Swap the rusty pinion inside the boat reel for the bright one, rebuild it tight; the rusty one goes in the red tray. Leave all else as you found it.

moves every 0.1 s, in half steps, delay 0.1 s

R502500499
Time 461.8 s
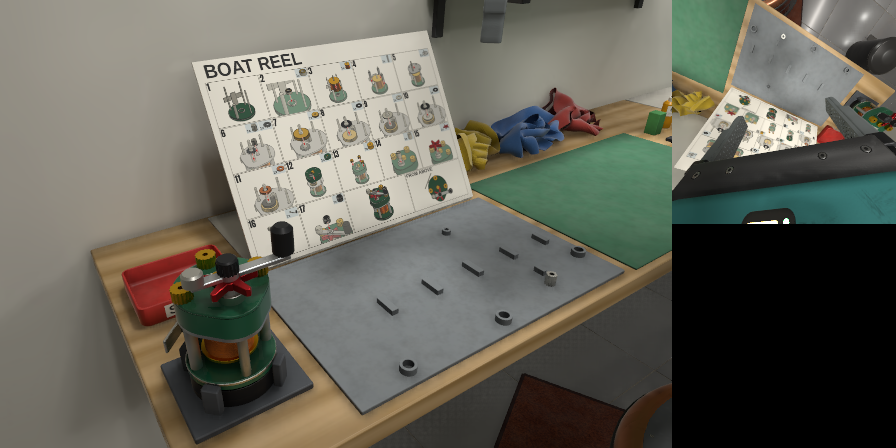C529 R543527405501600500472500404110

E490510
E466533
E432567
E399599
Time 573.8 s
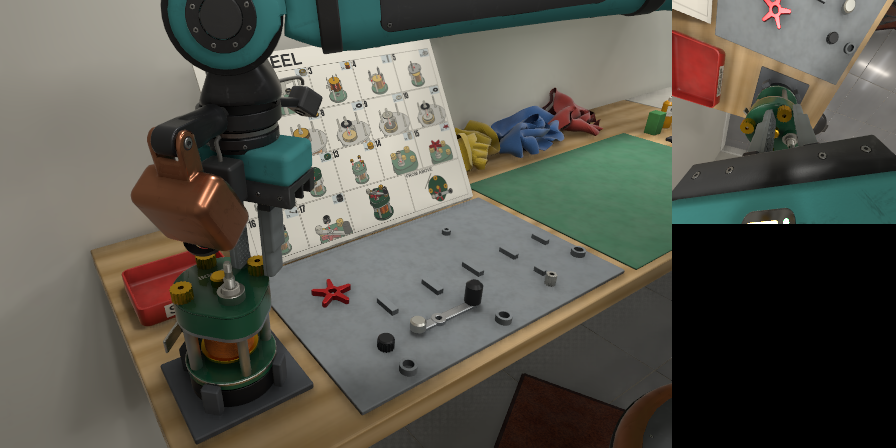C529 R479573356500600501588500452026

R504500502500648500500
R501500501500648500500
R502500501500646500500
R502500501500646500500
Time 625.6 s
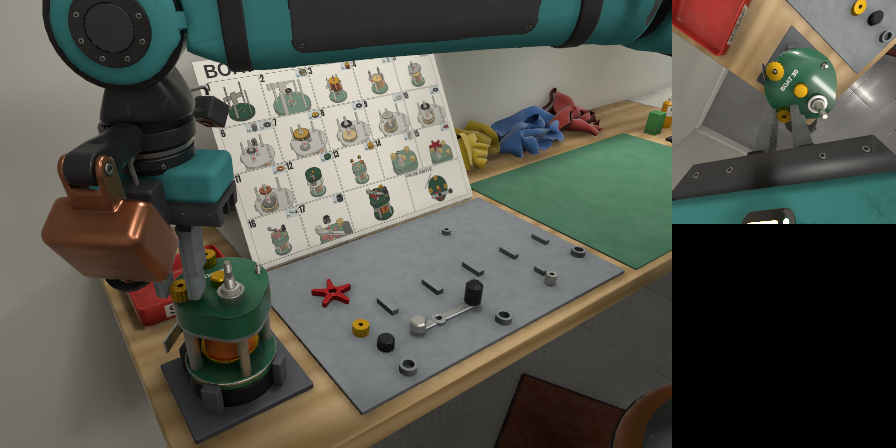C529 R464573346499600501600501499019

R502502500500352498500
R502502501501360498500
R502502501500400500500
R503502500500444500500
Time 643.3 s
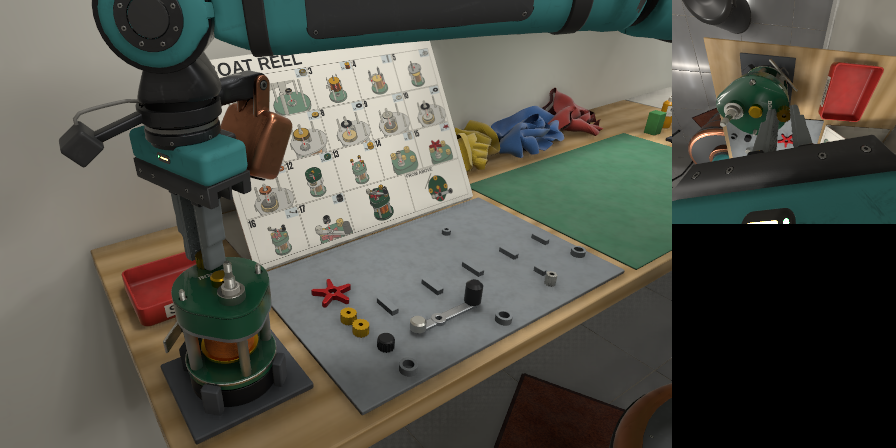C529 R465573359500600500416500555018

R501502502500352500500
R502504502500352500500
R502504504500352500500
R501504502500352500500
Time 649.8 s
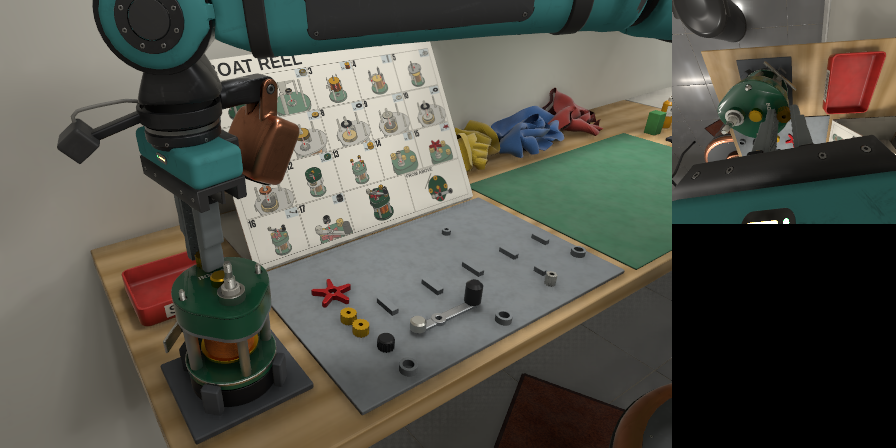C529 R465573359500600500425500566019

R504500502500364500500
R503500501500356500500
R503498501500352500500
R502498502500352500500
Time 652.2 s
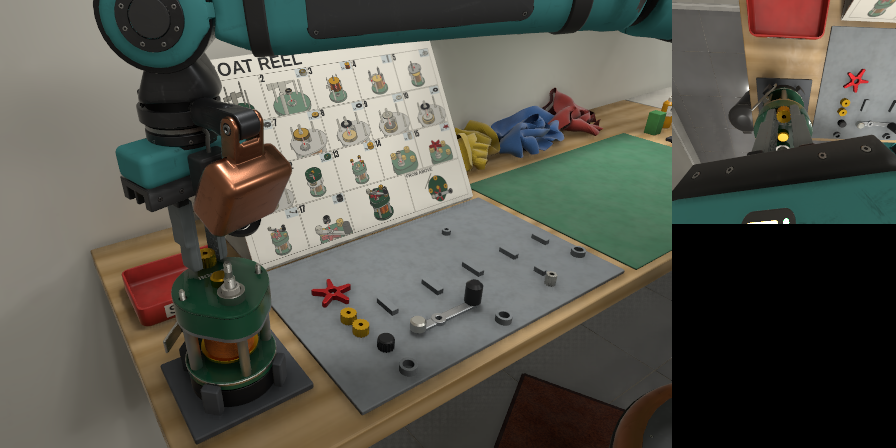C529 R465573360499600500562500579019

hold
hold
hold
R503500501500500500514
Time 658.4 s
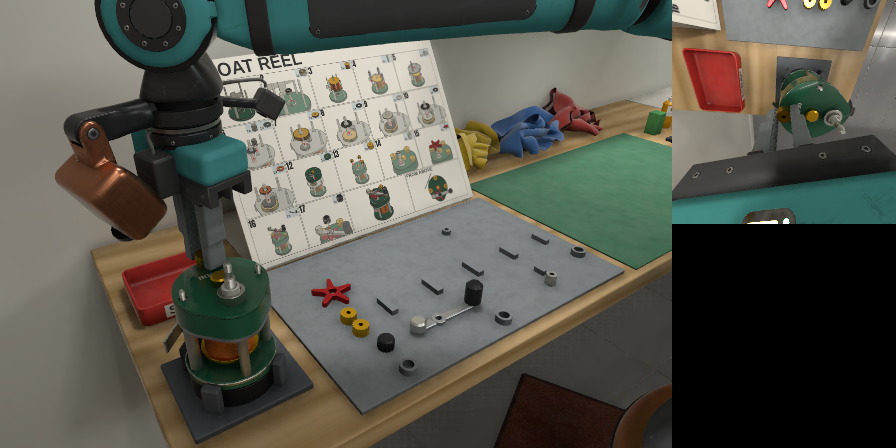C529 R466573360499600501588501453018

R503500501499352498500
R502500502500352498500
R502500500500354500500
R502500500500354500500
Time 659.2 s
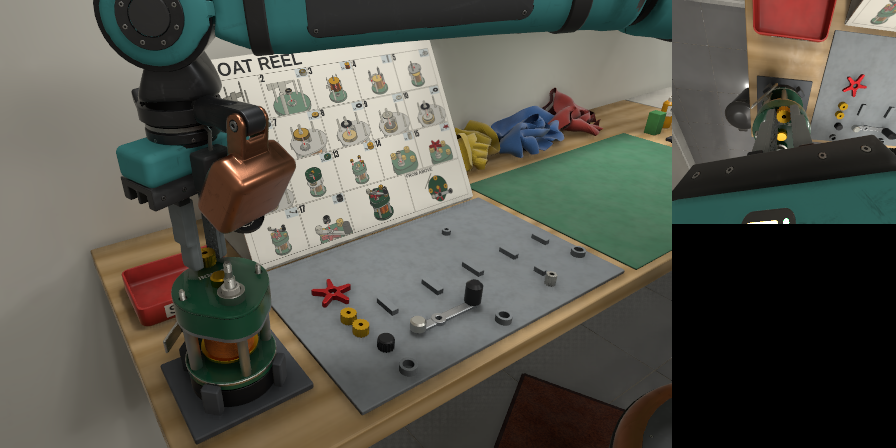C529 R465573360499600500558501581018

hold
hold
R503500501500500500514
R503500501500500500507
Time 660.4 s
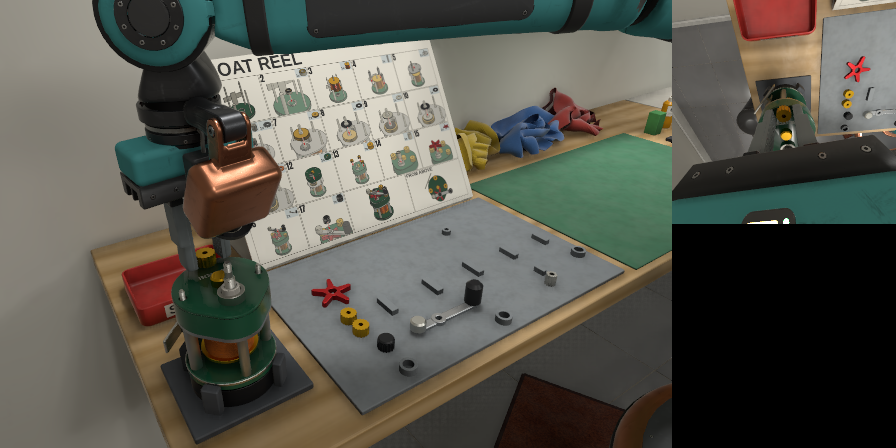C529 R466573360500600500582500557025

R502500501500646500500
R502500500500648502500
R504498500500646502500
R502498502500646502500
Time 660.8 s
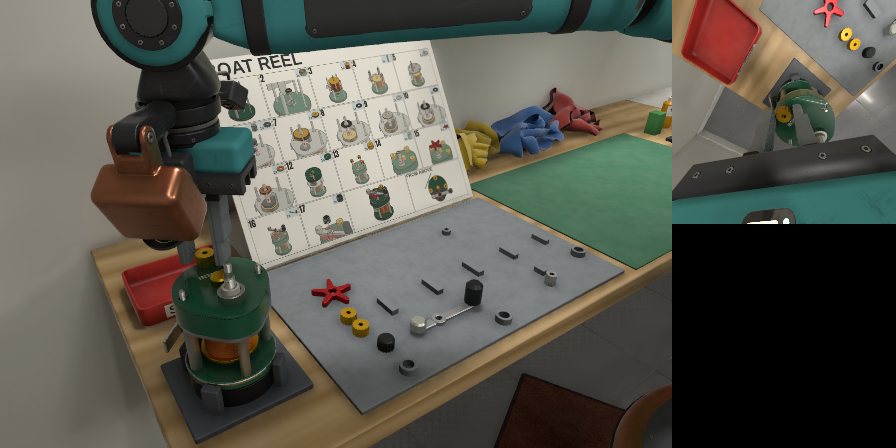C529 R466573360500600500597500478025

R504500503500646500500
R502502503500648500500
R503502503500648500500
R502500501500648500500
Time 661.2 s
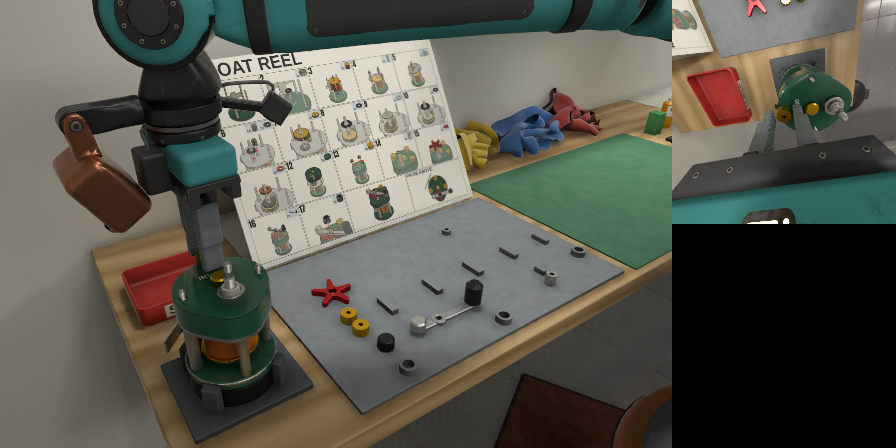C529 R466573360501600500549500413025

R502500501500646500500
R502500502500646500500
R502500502500646500500
R503500503501648502500
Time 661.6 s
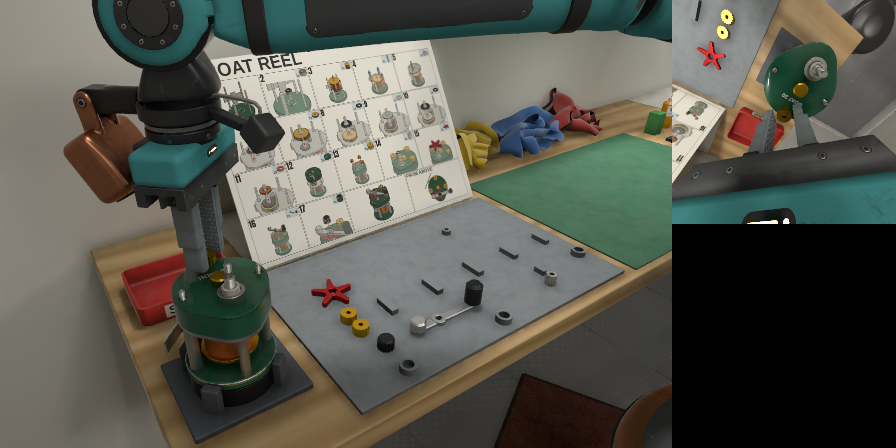C529 R466573359501600500468500405025

R504500502501648502500
R504500502500648500500
R503500500500646500500
R502500501501646498500
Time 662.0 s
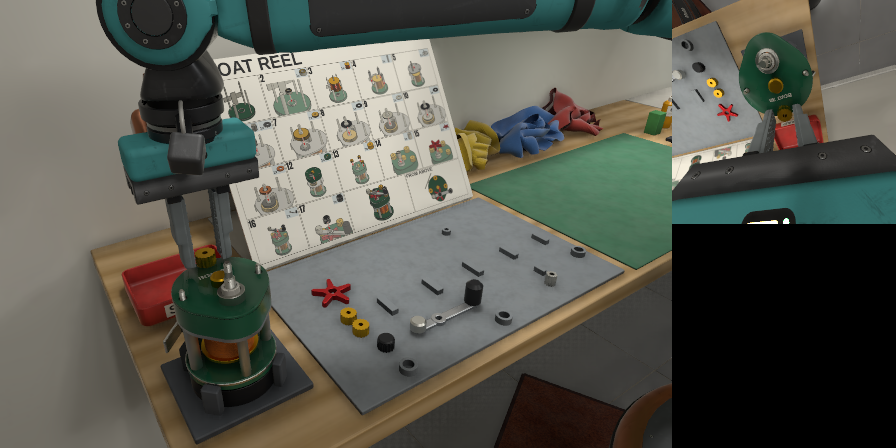C529 R466573359500600499405500470025

R502500500500646498500
R502500502500648500500
R502500502500640500500
R503500501500600500500
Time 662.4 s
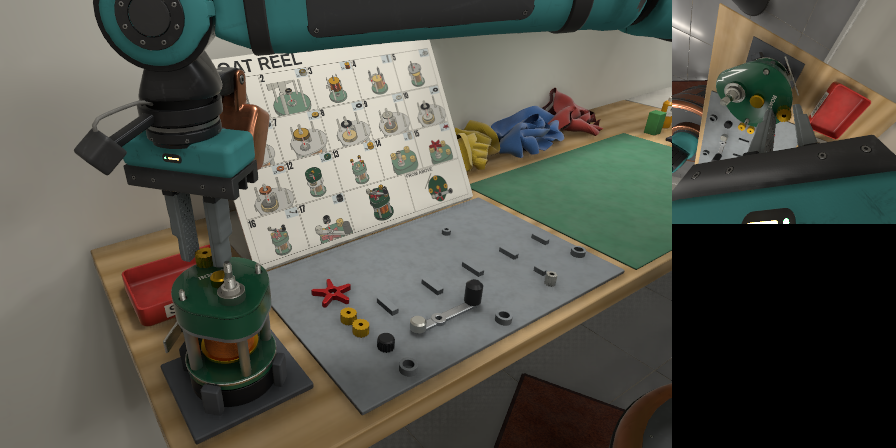C529 R465573359500600500409500541025

R503500500500556500500
hold
hold
hold
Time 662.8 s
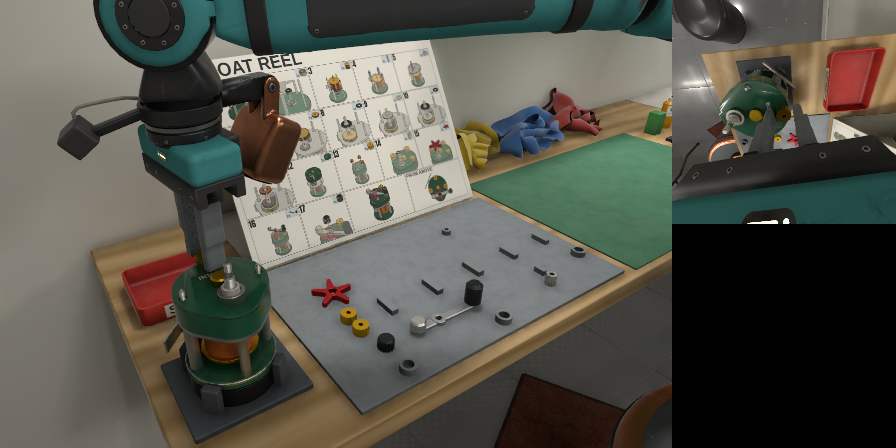C529 R465573359500600500436500576025

hold
R502500501500500500489
hold
hold
hold
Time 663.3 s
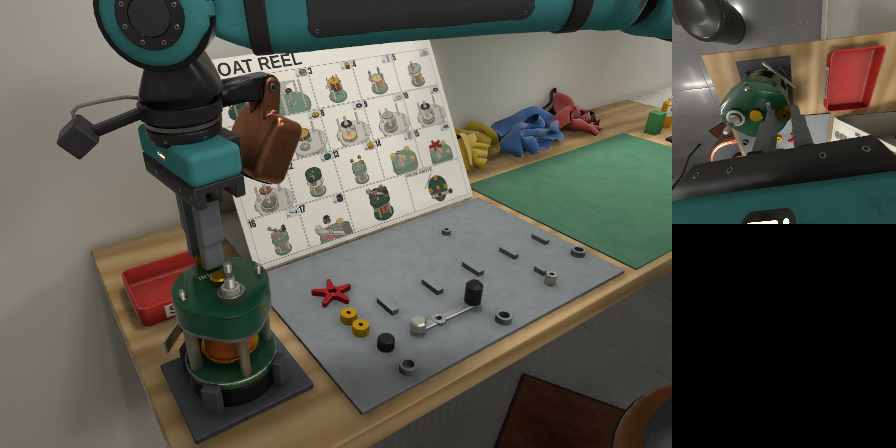C529 R465573359500600500436500577019

R502500501500474500500
R502500501500430500494
R501500501500388500500
R501500501500366500500
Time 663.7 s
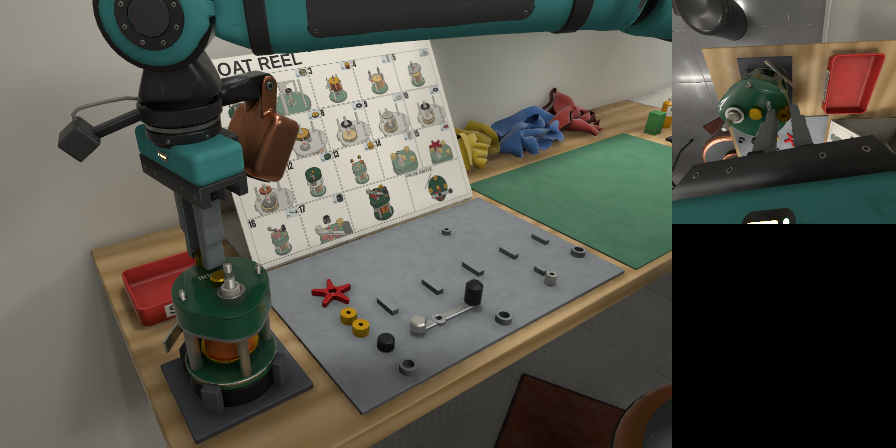C529 R465573359500600500426500567019

R503500501500358500500
R503500501500354500500
R504500501500352500500
R504500500500352500500
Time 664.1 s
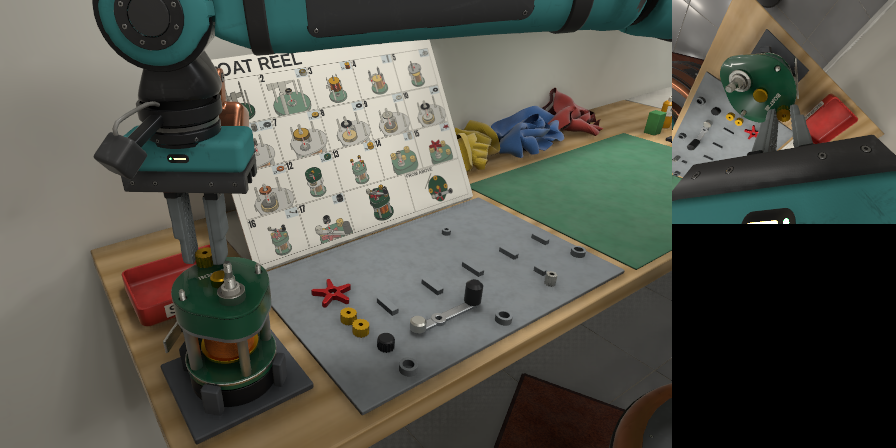C529 R466573359500600500400500496019

R504502501500354500500
R504502500500354500500
R504502501498354499500
R506502500499352498500
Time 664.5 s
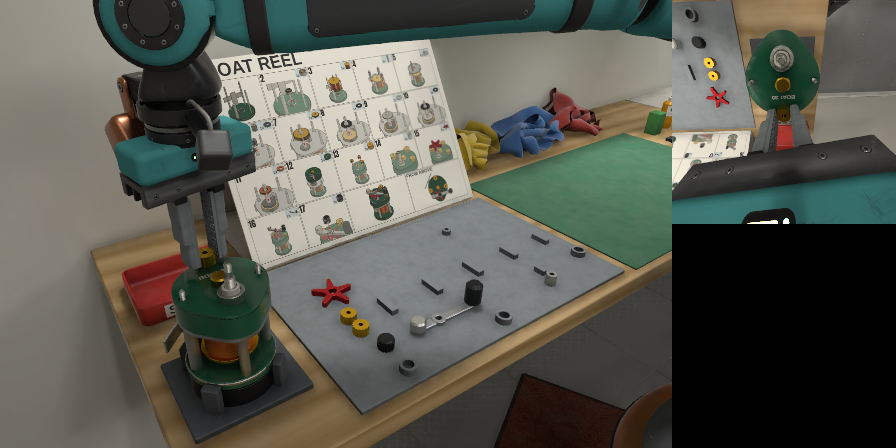C529 R466573359500600500436500423019

R505502502499352498500
R505502503500352500500
R504502502500354500500
R504502503500354500500
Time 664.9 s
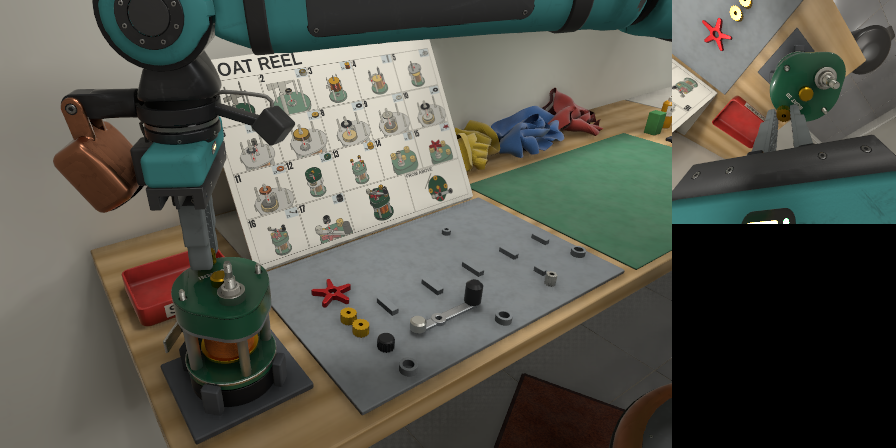C529 R466573360500600500524500403019

R505502504501354498500
R505502503501352498500
R506502503501352499500
R505502504502352499500
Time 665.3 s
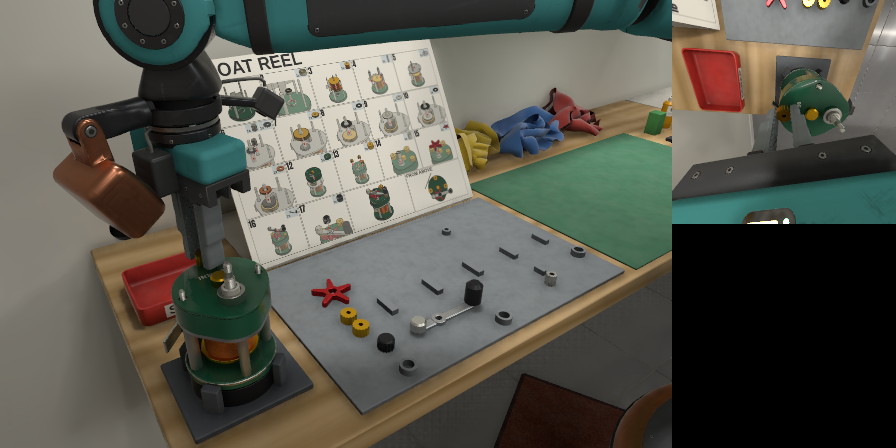C529 R466573360500600500583500444019

R505502502500354500500
R505502503500354500500
R504502502500354500500
R503502503502352500500
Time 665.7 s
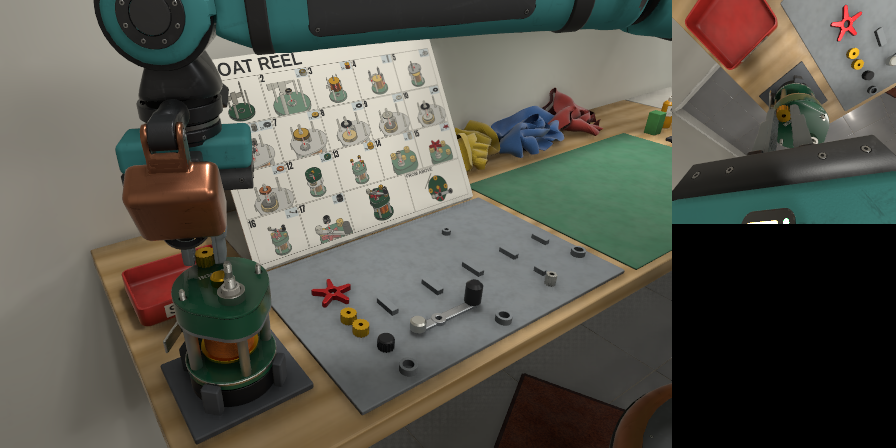C529 R466573360499600500594501534019

R503502504502378501500
R502502504500422500500
hold
R502502503502488499500
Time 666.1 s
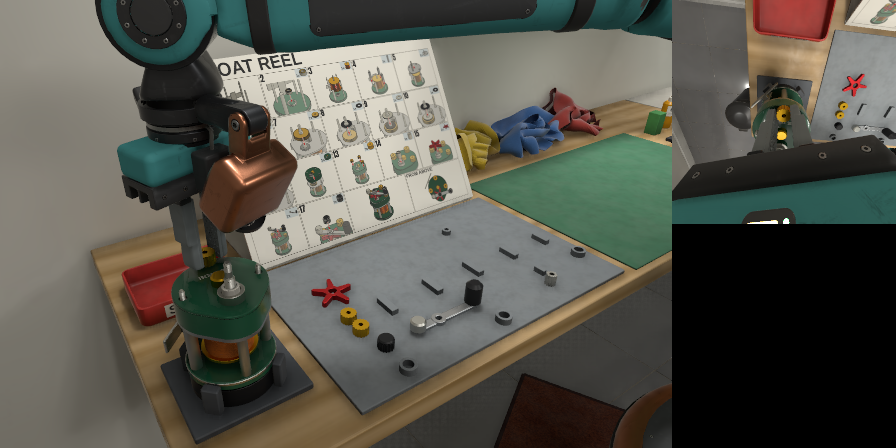C529 R466573360499600500558501581019

hold
hold
R502502503500500500514
R502502503500502500507
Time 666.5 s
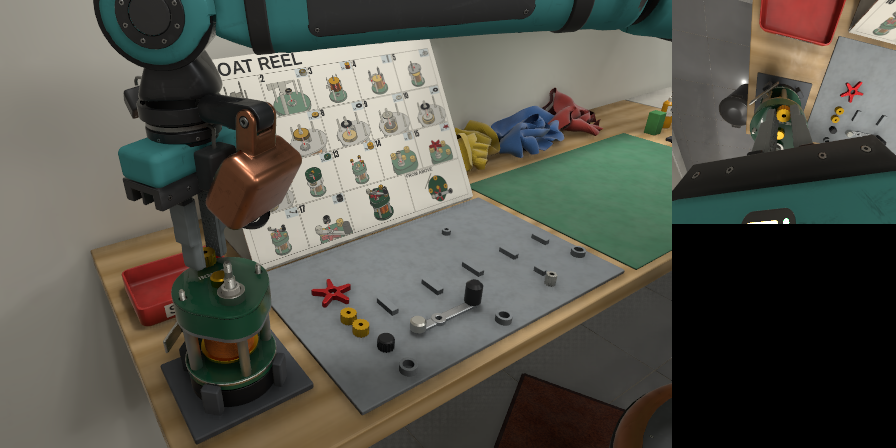C529 R466573360499600500554500584019

hold
hold
R503498501500508500500
R503498501500546500500
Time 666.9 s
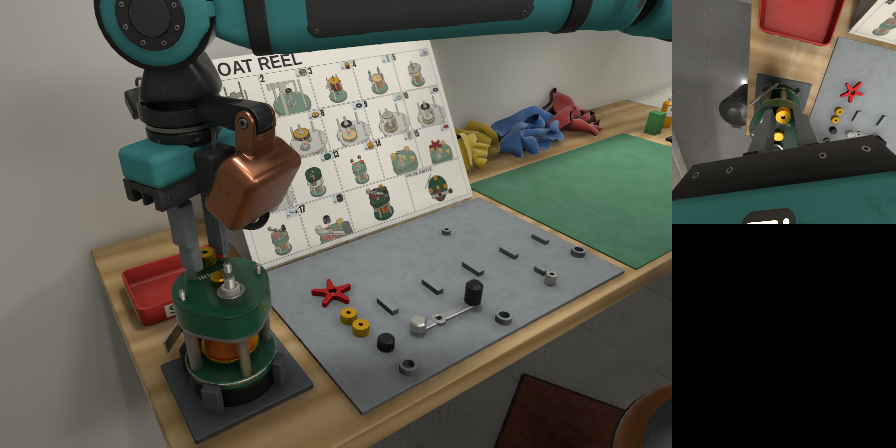C529 R465573360500600500554500584026

R503498501500590500500
R504500502500626500500
R504500501500640500500
R503500502500646500500
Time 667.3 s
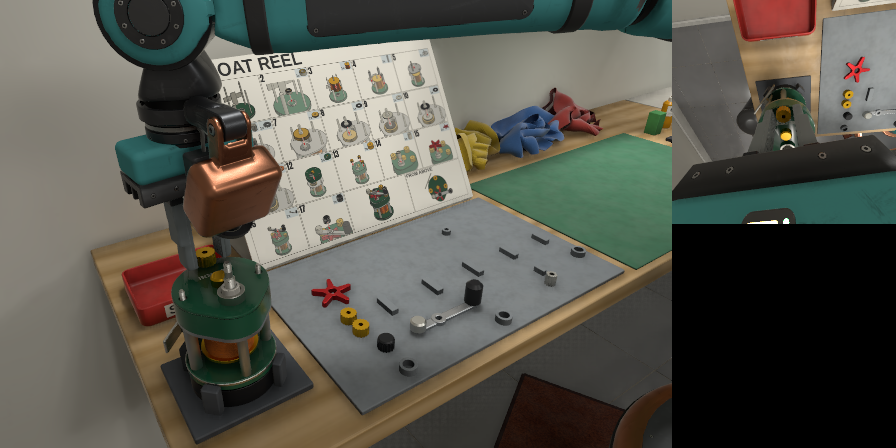C529 R466573360500600500582500557026

R502500501500646500500
R502500500500646500500
R502500500500646502500
R502498502500648502500
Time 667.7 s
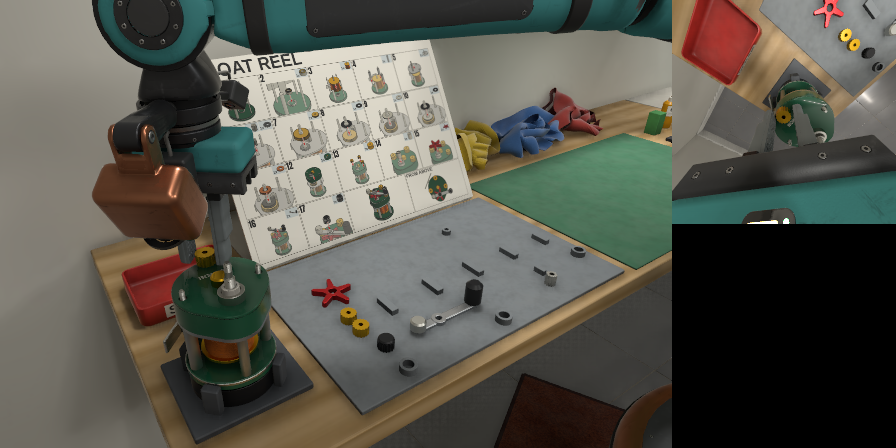C529 R466573360501600500598500478026

R503498501501648502500
R503500500500648500500
R502500501500646500500
R503500502500646500500
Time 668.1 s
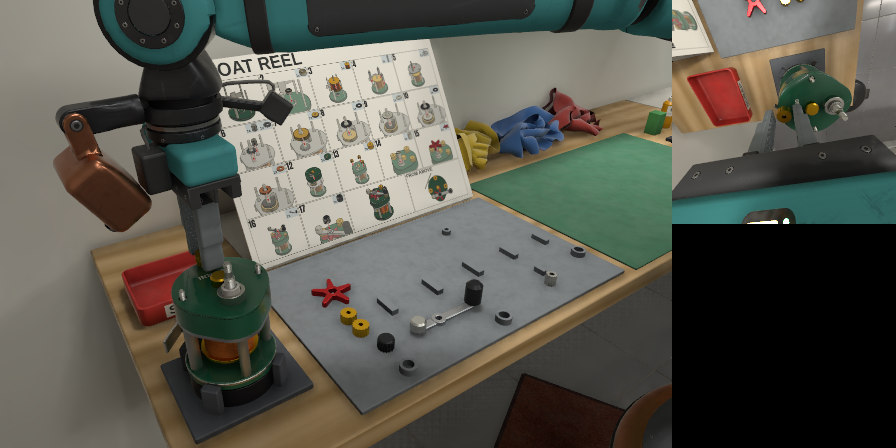C529 R466573360500600500549500413026

R504500501500646500500
R504500500500648500500
R502500500500648500500
R501500502501648502500
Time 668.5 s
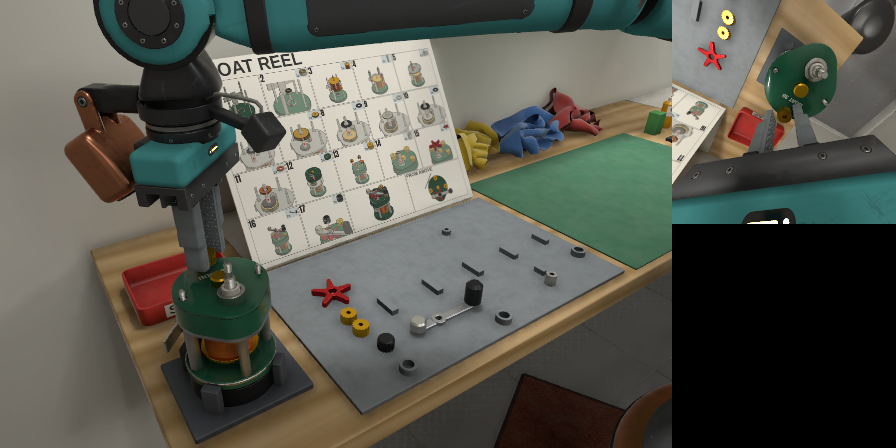C529 R466573359501600500468500405026

R501500502501646502500
R501500501500646500500
R503500502500646500500
R502502501500648500500
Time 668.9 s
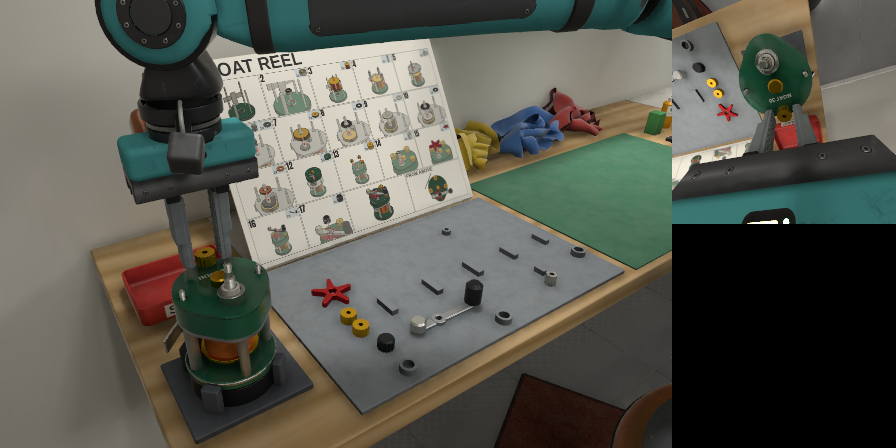C529 R466572359500600499408500460026

R504500501500648500500
R504500500500646500500
R502500502500638498500
R503500501499600498500
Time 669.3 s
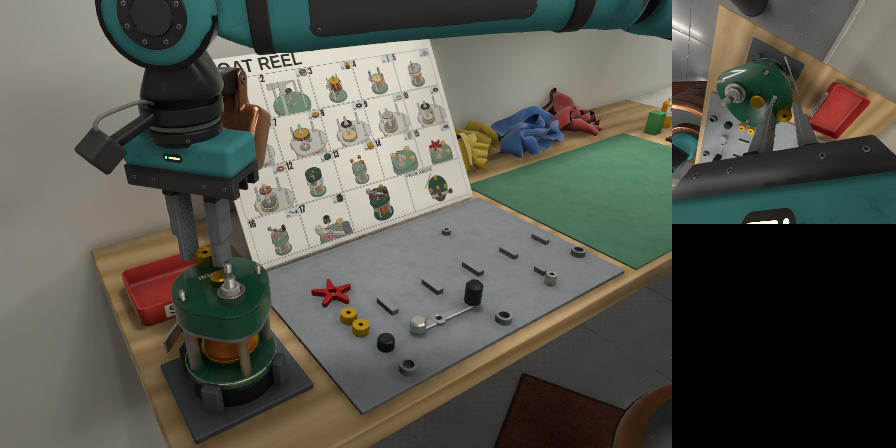C529 R466573359499600500409500541026

R501500502500556500500
R501500501500522500500
hold
hold
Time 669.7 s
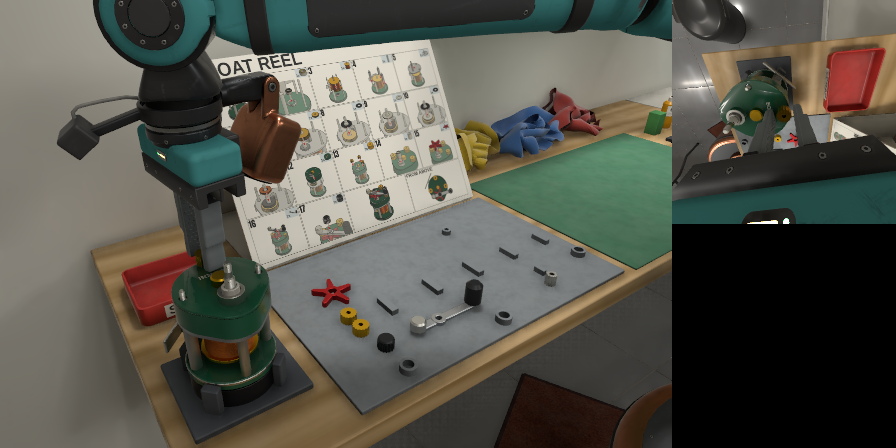C529 R465573359500600500435500576026

hold
R504500501500500500488
hold
hold
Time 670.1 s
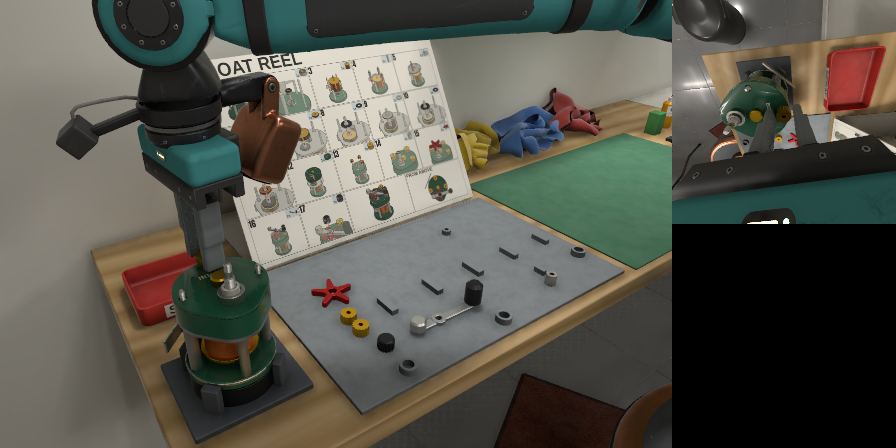C529 R465573359500600500436500576019

hold
R504500501500474500500
R503500500500430500500
R503500500500388500500
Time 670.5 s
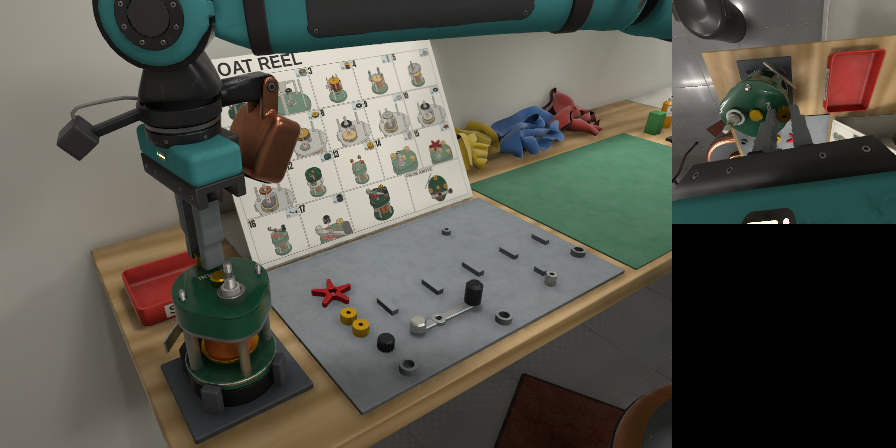C529 R465573359500600500426500568019

R503500500500364500500
R503500501500356500500
R504498500500354500500
R504498501500352500500
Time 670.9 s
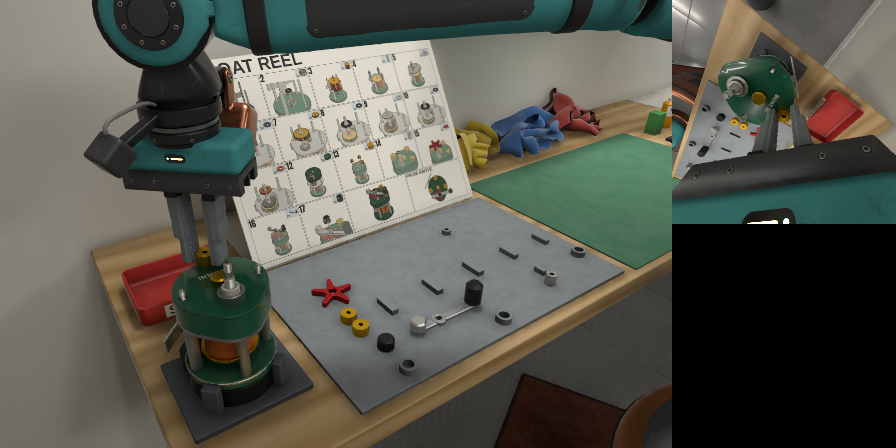C529 R466573359500600500400500507019

R504498500498352500500
R504498501498352500500
R504500500500352500500
R504500501500352500500
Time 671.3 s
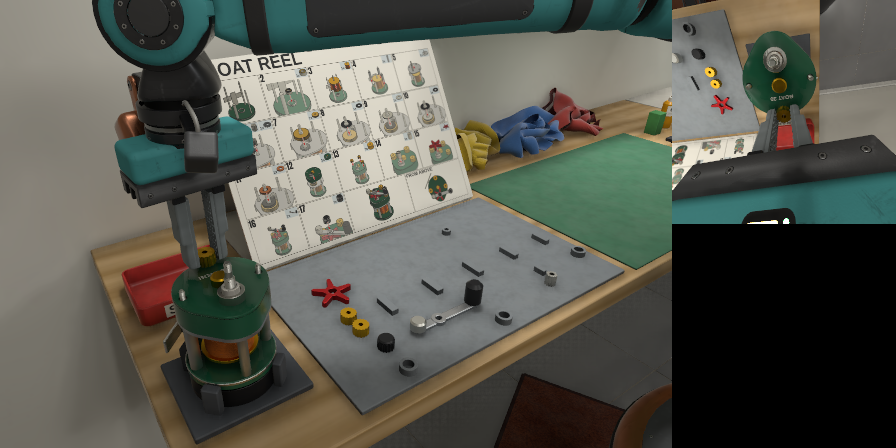C529 R466573359500600500435500424019

R506500500500350500500
R505500502500350500500
R504500501500352500500
R504500502500352498500
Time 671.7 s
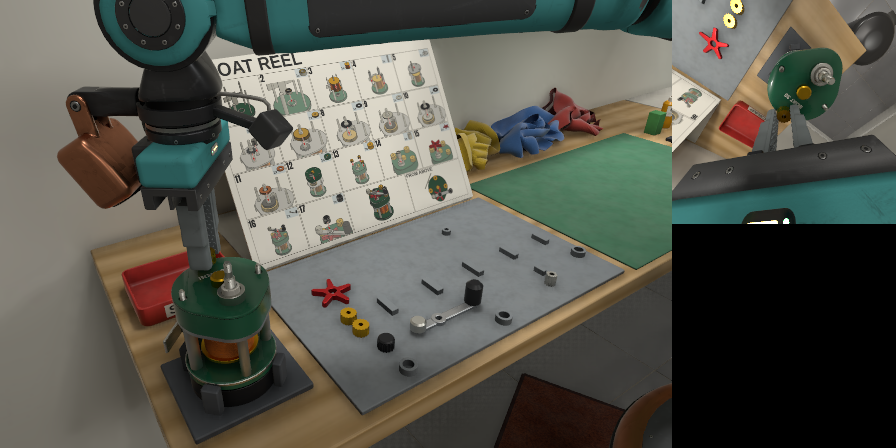C529 R466573359500600501503501400019

R504500503500352498500
R504500501501352498500
R503500502500352500500
R503500503499352499500
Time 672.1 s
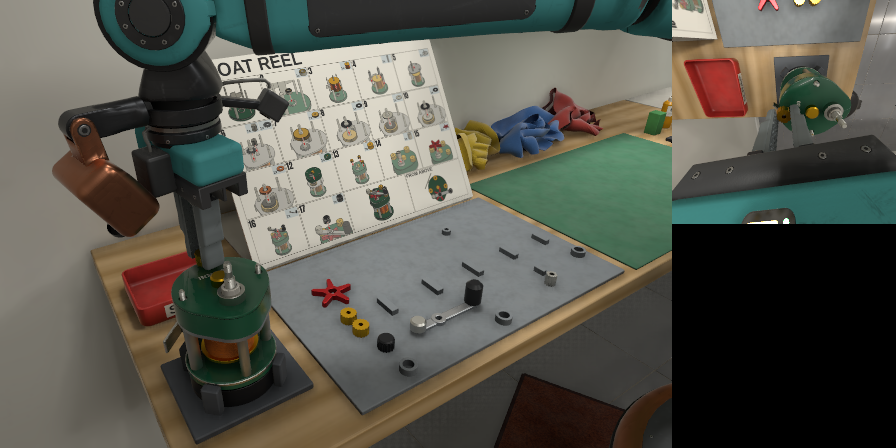C529 R466573360500600501576501435019

R503500501499352498500
R503500501500352500500
R504500501500354500500
R504500502500354500500
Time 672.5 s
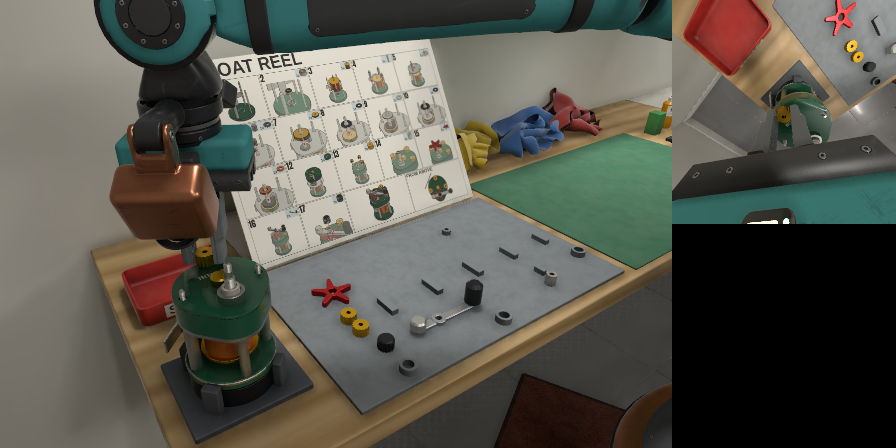C529 R466573360499600500599501514019

R503500503500354500500
R504500502501352498500
R503500502501352498500
R504500502502378499500
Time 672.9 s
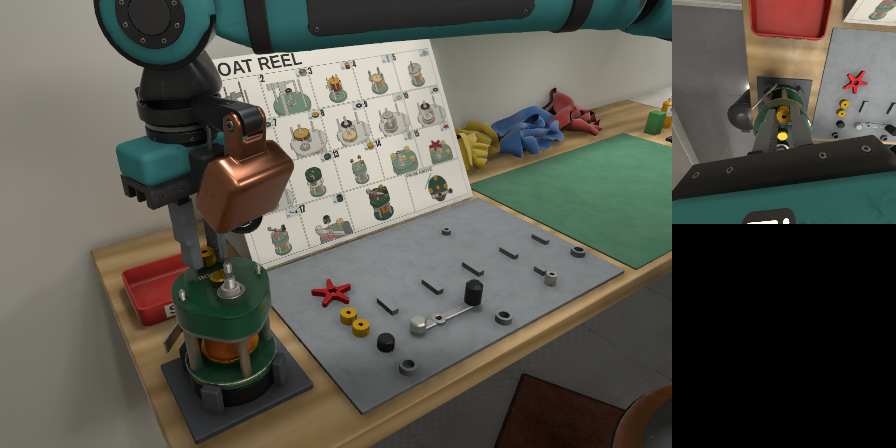C529 R465573360499600500556501583019

R504500503500422500500
hold
hold
hold
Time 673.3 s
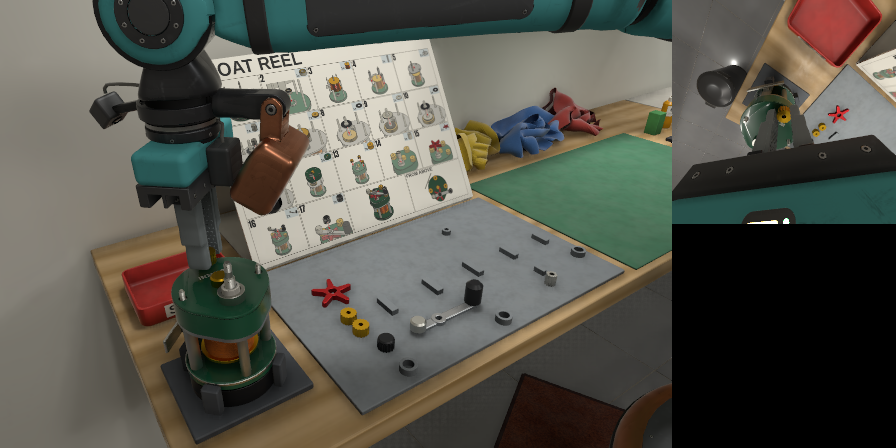C529 R465573360500600499515501599019

hold
R504494501
R504490501
hold
hold
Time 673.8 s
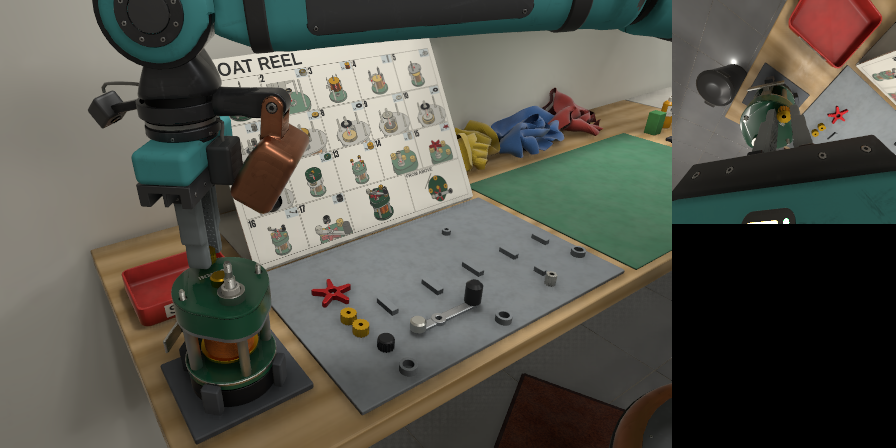C529 R465572360500600500515500599019

hold
hold
R504486501
R505472503
R505452503
